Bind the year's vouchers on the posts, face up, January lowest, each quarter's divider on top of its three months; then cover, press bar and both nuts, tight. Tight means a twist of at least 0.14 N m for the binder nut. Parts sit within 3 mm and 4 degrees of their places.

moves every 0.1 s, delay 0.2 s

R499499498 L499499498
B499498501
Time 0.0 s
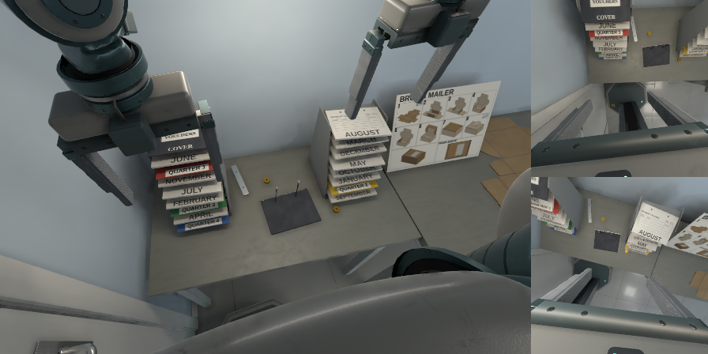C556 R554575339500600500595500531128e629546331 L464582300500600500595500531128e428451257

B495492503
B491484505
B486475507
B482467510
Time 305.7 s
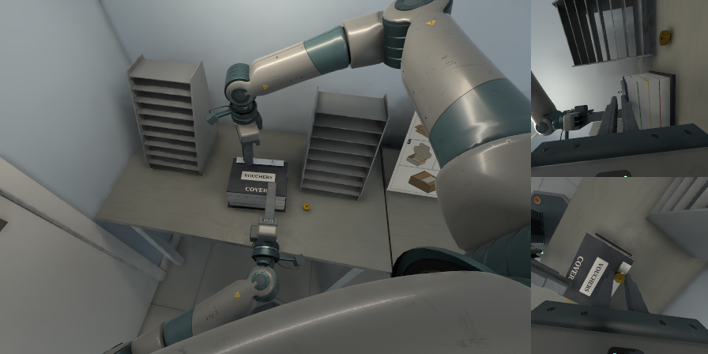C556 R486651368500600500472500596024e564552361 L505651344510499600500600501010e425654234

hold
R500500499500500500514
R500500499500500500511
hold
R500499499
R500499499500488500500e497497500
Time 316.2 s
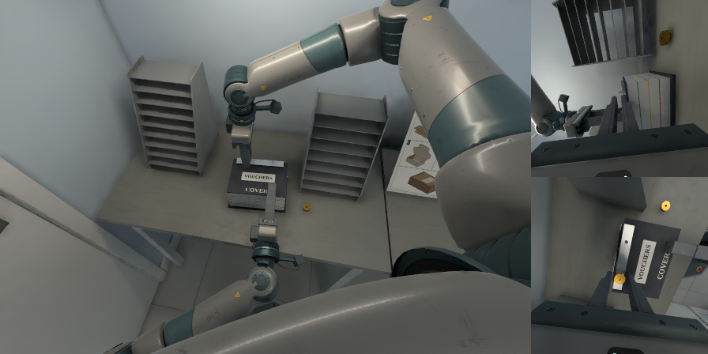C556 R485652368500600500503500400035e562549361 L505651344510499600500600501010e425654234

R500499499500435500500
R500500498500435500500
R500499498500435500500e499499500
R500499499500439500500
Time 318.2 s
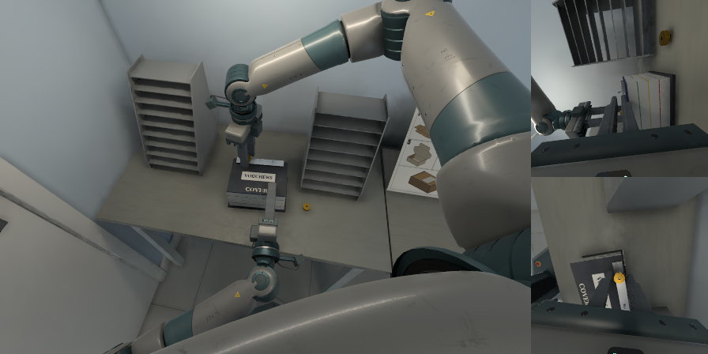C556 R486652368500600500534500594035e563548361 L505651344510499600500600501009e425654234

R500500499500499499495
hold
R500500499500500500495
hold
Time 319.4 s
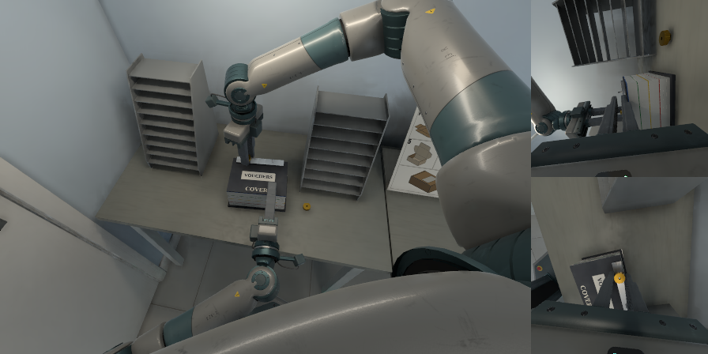C556 R486651368500600500554500584025e562547361 L505651344510499600500600501010e425654234

R499499500500568500505
R499499500500568500505
R499499500500568500500e498501500
R500499499500568500500
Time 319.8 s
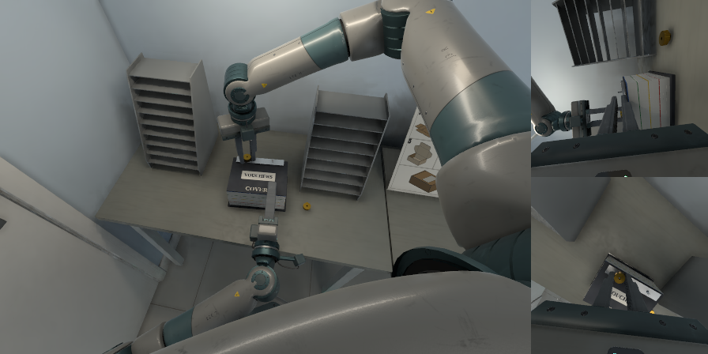C556 R486651368500600500598500519025e562547361 L505650344510499600500600501010e425654234

R500499499500568500505
R500499499500568500505
R500499500500568500500e499501500
R500499500500568500500 Le499496500
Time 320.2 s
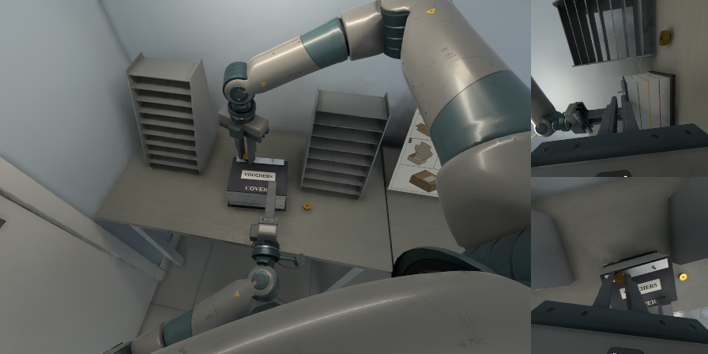C556 R486650368500600500580500440025e562547361 L505650344510499600500600501010e425654234

R500499500500568500505
R499499499500568500505
R499499500501568500500
R500499500500568500505
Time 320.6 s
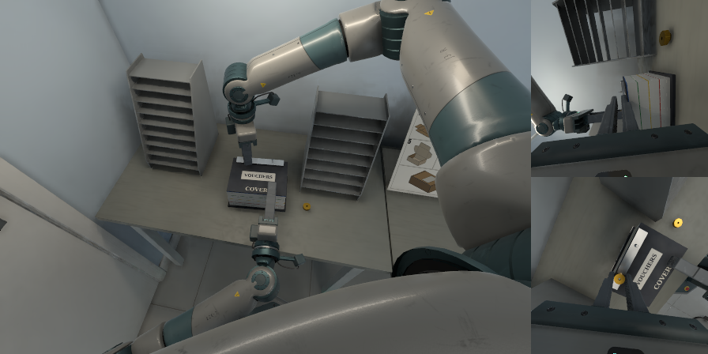C556 R486651368500600500511500401025e562548361 L505651344510499600500600501010e425655234

R500499500500568500500e501502500
R501500500500568500505
R501500500500568500500
R501500500500567500505e500502500
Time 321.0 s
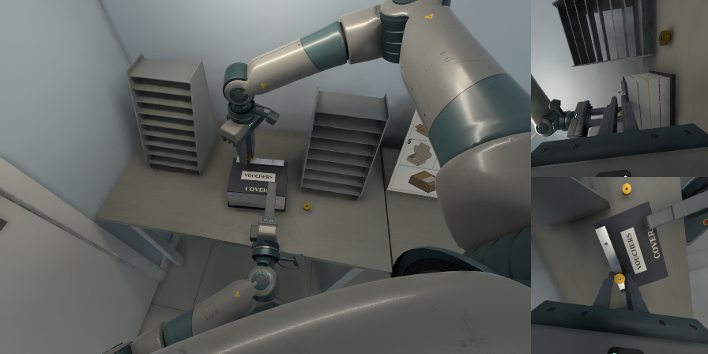C556 R485651368500600500434500425024e563549361 L505651344510499600500600501010e425655234

R501499500500568500500
R501499500500568500505
R501499499500568500500
R501500499500567500505e500502500
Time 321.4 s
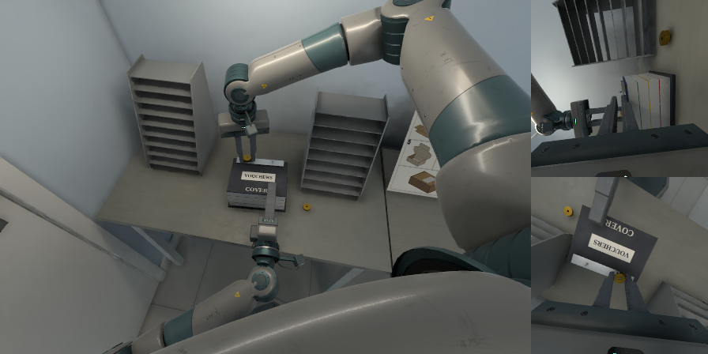C556 R486652369500600500400500497024e563550361 L505651344510499600500600501010e425654234

R501500498500568500505
R501499498500568500500
R501499498500564499500
R501499498500545500505
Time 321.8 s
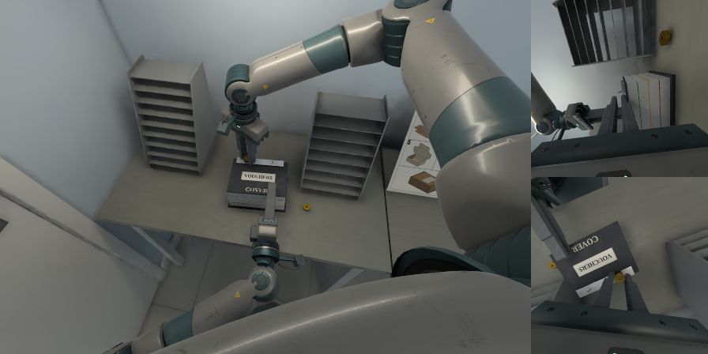C556 R486652369499600500430500571024e564551361 L505651344510499600500600501010e425654234

R500499498500523500505
hold
hold
hold
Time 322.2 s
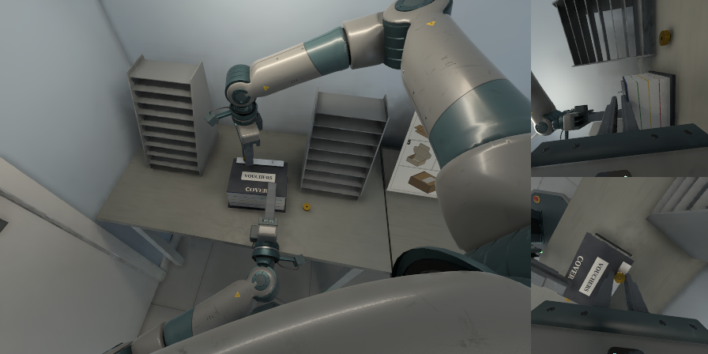C556 R486652368500600500471500596024e565552361 L505651344510499600500600501010e425654234

hold
hold
R500499499500500500515
R500499499500500500511
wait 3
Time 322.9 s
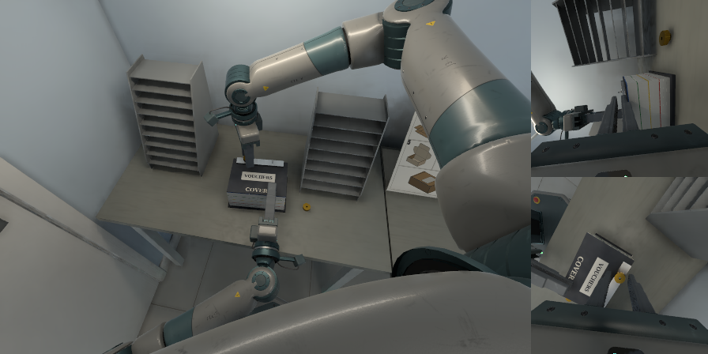C556 R486652368500600500472500596038e565552361 L505651344510499600500600501010e425654234

hold
R500500499500479500500e496497500
R499500500500456500500 Le500503500
R499499500500440500500e495496501
R499500499500436500500
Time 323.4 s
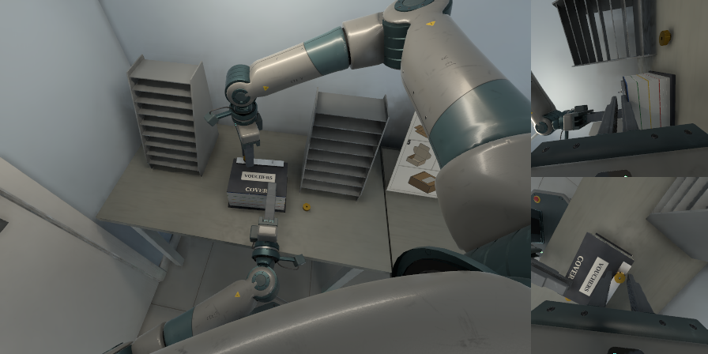C556 R486653368500600500460500592035e564553361 L505653344510499600500600501010e425654234

R498497499500435500500
R499498499501435500500
R499499499501435500500e496498500
R499500499500435500500
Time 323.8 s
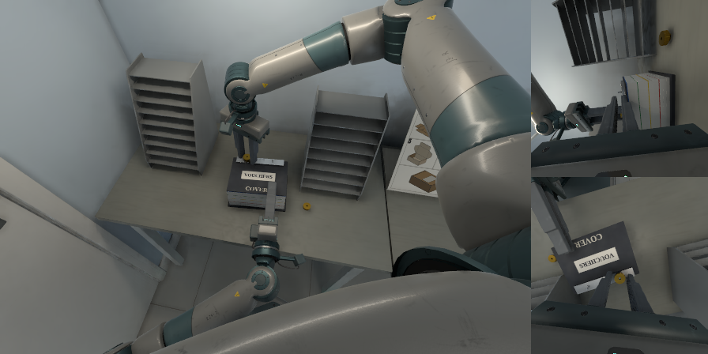C556 R486651369500600500411500546035e564550361 L505650344510499600500600501010e425654234

R499499500500435500500
R499500499500435500500
R500499499500435500500e498498500
R500499499500435500500
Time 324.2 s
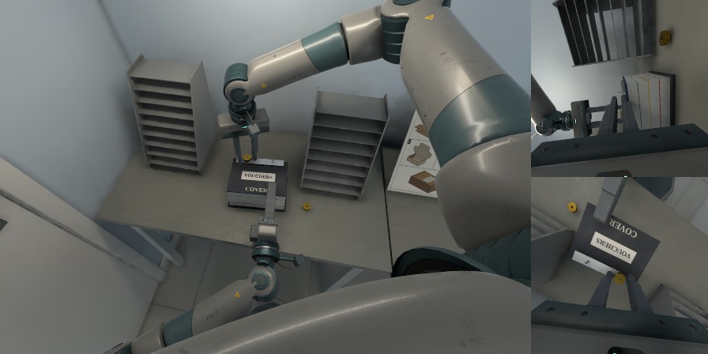C556 R485651369500600500405500469035e563550361 L505651344510499600500600501010e425654234

R499499499500435500500
R499499498500435500500
R500499498500435500500e498498500
R500499498500435500500 Le499503501
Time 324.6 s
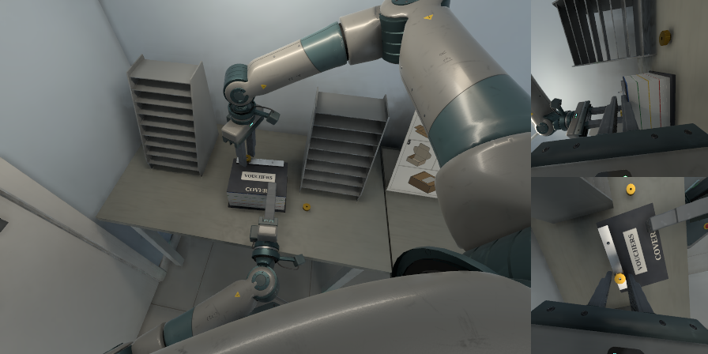C556 R485652368500600500455500411035e563550361 L505651344510499600500600501010e425654234

R500499498500435500500
R500500498500435500500e499499500
R500498499500435500500
R501499499500435500500
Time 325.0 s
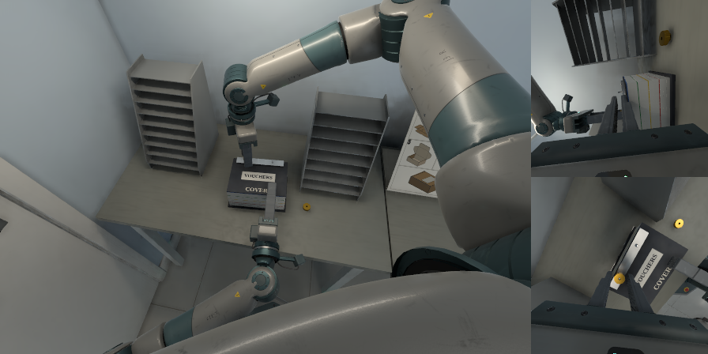C556 R485651368500600500541500409035e562548361 L505651344510499600500600501010e425654234

R500499499500435500500
R501500499500439500500e499499500
R500499499500457500500
R500499499500478500500
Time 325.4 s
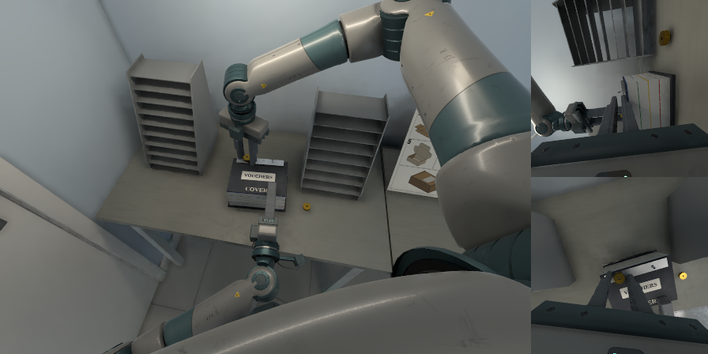C556 R486651368500600500590500457035e562548361 L505651344510499600500600501010e425654234

hold
hold
hold
R500499499500481500500
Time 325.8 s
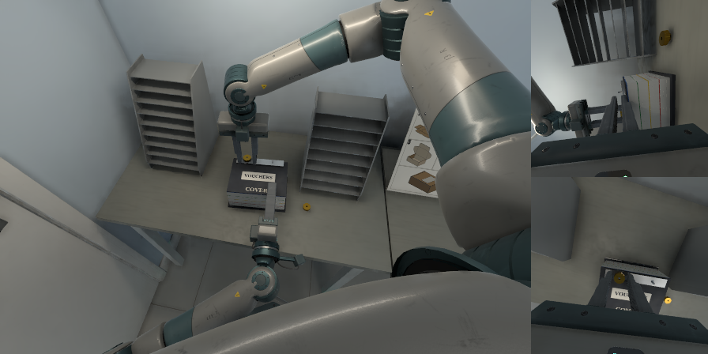C556 R486652368500600500600500493035e562548361 L505651344510499600500600501010e425654234

R500499499501461500500
R501499499501447500500
R501499500500444500500
R501499500500443500500e498498500
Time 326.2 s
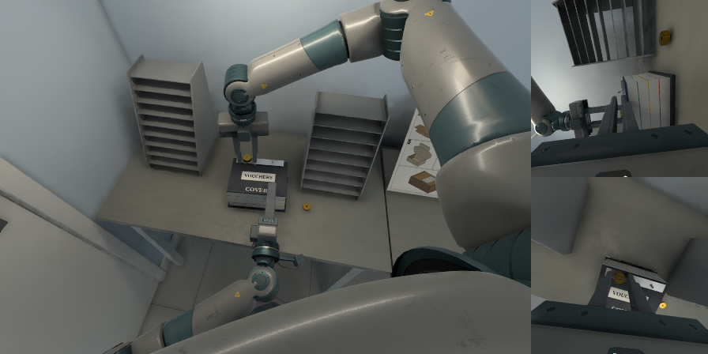C556 R486652368500600500599500513035e562548361 L505651344510499600500600501010e425654234

R500500500500446500500
R500499499500462500500
R500499499
hold
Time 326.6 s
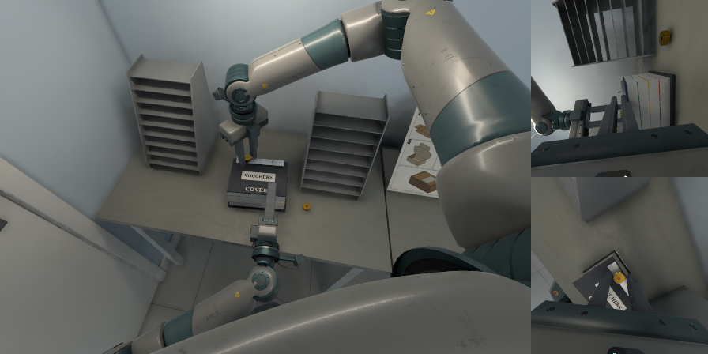C556 R486651368500600500563500577035e562547361 L505651344510499600500600501010e425654234

hold
hold
R500499499501500500465
hold
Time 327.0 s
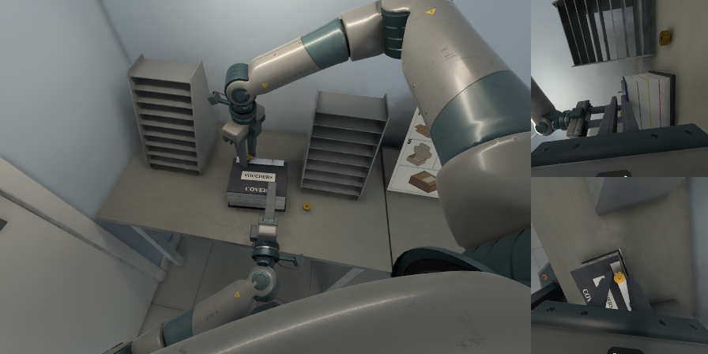C556 R486651368500600500556501583035e563547361 L505651344510499600500600501010e425654234

hold
hold
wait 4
R500499500500510500500
R500499499500519500500
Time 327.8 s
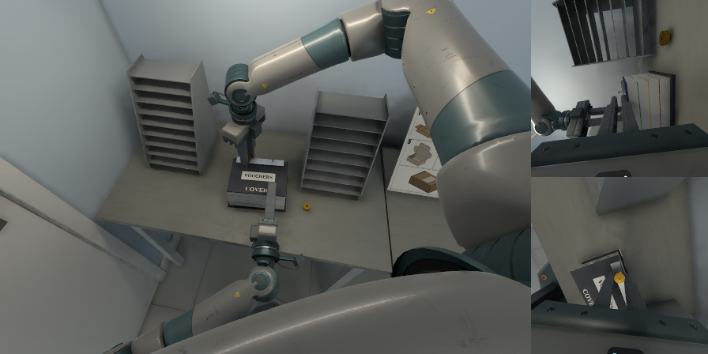C556 R486651368500600500556500583024e563547361 L505651344510499600500600501010e425654234

R500499499500526500500
R500499500500527500500
R500499500500519500500
hold
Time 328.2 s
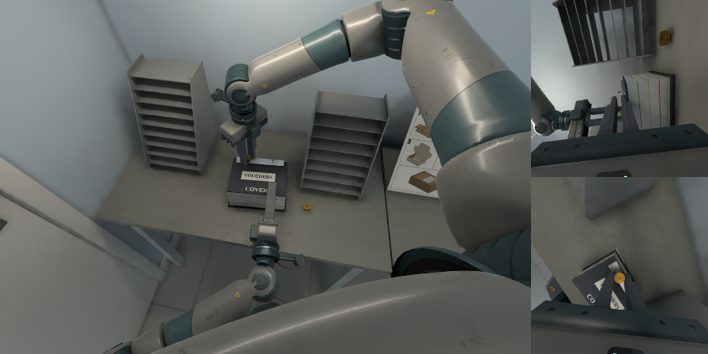C556 R486651368500600500573500569023e563548361 L505651344510499600500600501010e425654234

hold
hold
hold
R500499500500511500500
R500500500500521500500e497499500
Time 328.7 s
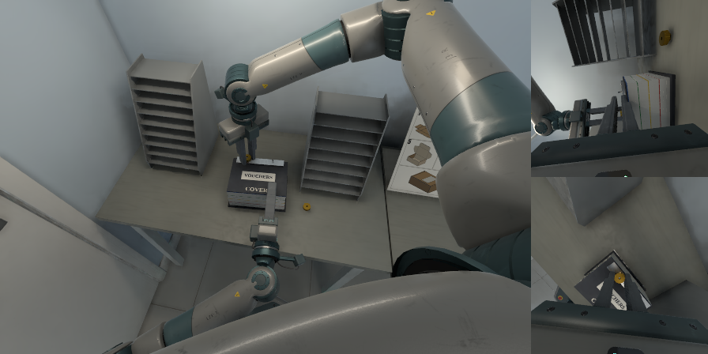C556 R486651368500600500580500560022e563548361 L505651344510499600500600501010e425654234

R500500500500528500500
R500500499500528499500
R500500499500520499500
hold
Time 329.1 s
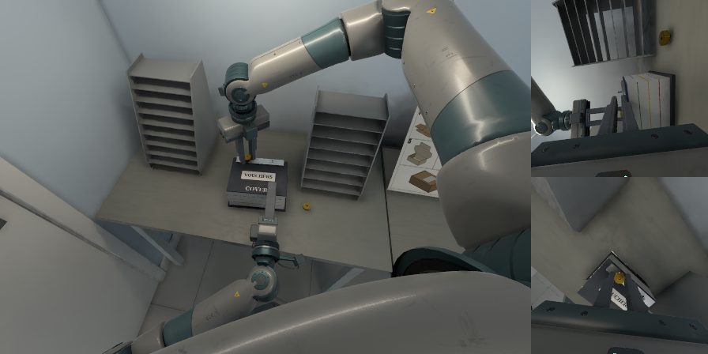C556 R486650368499600500590501544024e563547361 L505650344510499600500600501010e425654234

hold
hold
hold
R500500499500511500500
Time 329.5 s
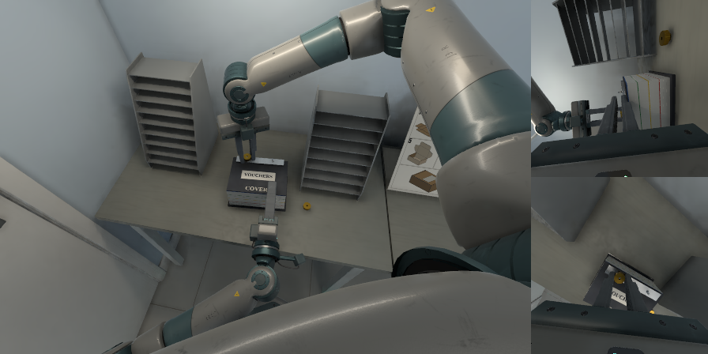C556 R486650368500600500596500529024e562547361 L505650344510499600500600501010e425654234

R500500499500520500500
R500500499500527500500
R500500499500527500500
R500499500500519500500
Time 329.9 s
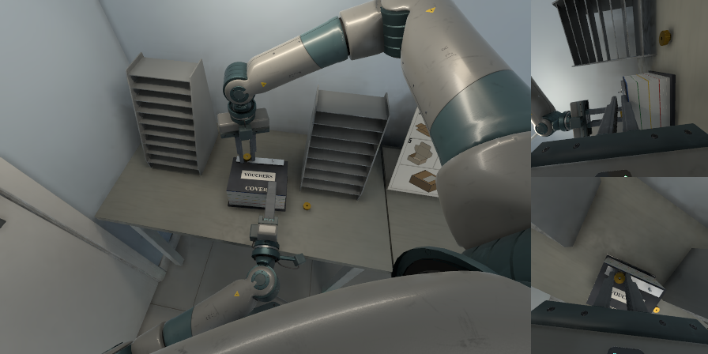C556 R486650368500600500599500514024e562547361 L505650344510499600500600501010e425654234

hold
hold
hold
hold
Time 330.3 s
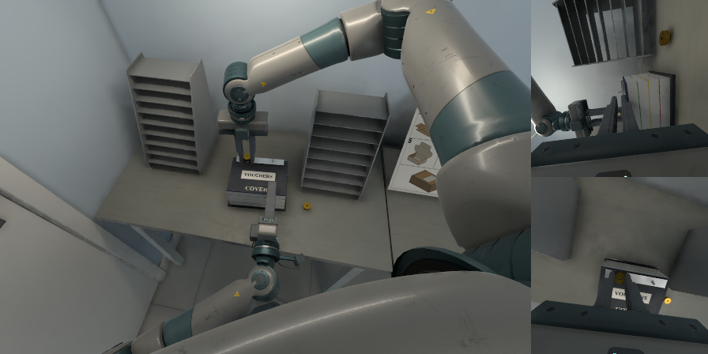C556 R486650368500600499600500494022e562547361 L505650344510499600500600501010e425654234

R501499499501500500516
hold
R500499499
hold
hold
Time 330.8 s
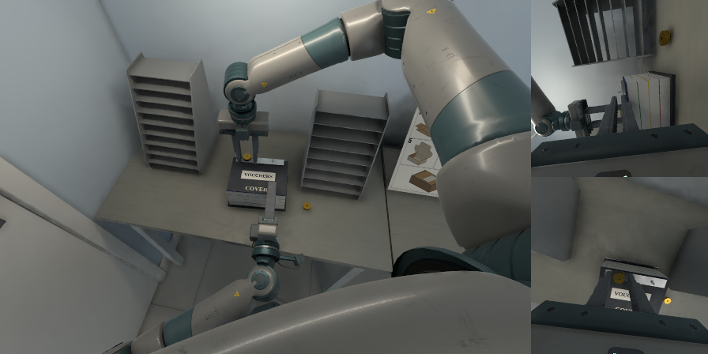C556 R486650368500600500600500493038e563547361 L505650344510499600500600501010e425654234

hold
R500492499
R500485499500500500504
R501481498
R504483497500497500500
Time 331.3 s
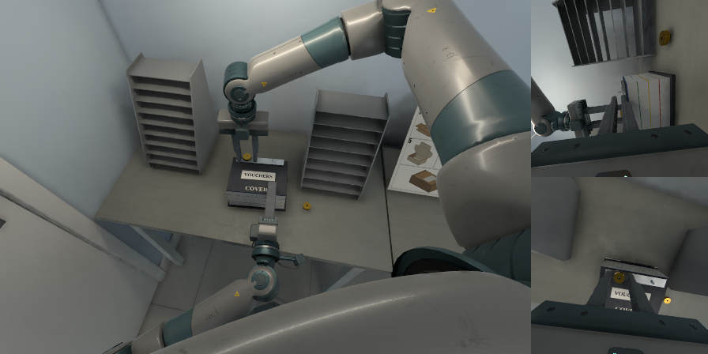C556 R486649368500600500600500493038e563547361 L505650344510499600500600501010e425654234

R512487493500492500500
R519492490500486500500e518491498
R525497487500482500500
R527499486500480500504
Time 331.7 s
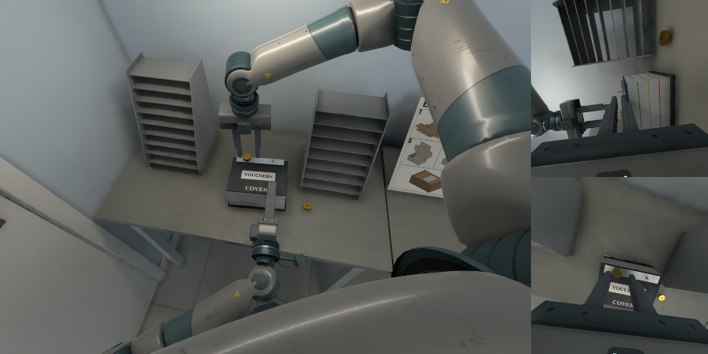C556 R488644367500600500600500499042e565543361 L505650344510499600500600501010e425654234

R528500485500480499500
R528499486500480499500
R527498487500480499500
R527499487499480500500
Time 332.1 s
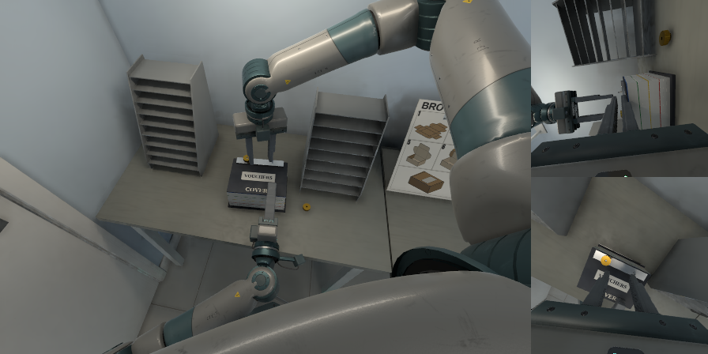C556 R498645362500600501597500523046e574543359 L505651344510499600500600501010e425654234

R527499486499480500500
R528499485500480500500
R527499484500480500500
R526500484500480499500
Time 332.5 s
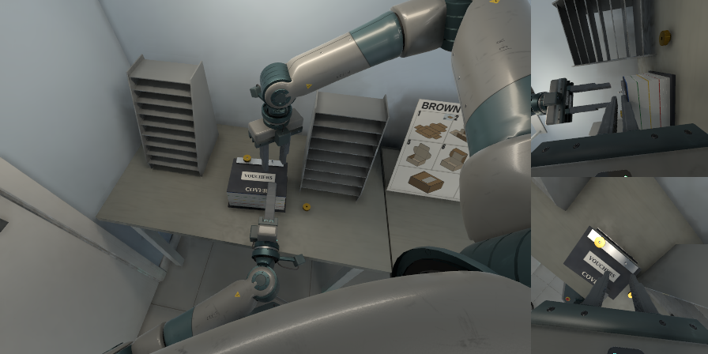C556 R508645357499600500587501549046e586542356 L505651344510499600500600501010e425654234

R525503483500480499500e520498493
R524505483500480499500 Le500503500
R524507481500481500500
R524509480500481500500
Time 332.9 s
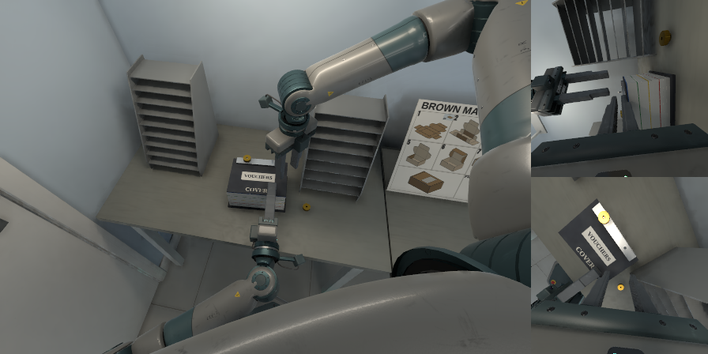C556 R518646351500600500573500569046e594542353 L505651344510499600500600501010e425654234

R523510479500480500500e518503492
R522512479500480499500
R520513480500481499500
R518516482500482499500e516515493
